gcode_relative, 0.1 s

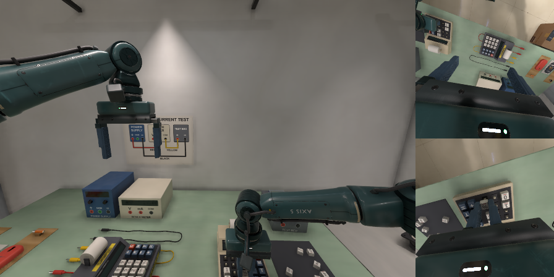R 456 -127 66, 0 0 -100, 11 99 0, 17. L 485 160 407, 0 0 -100, 0 100 0, 110. Base. Camera 122 -5 513, 98 -5 -20, -5 -100 0

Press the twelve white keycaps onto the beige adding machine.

T1 G91 G1 X-1.0 Y0.7 Z-4.2 A0.0 B0.0 C0.0 S9.1
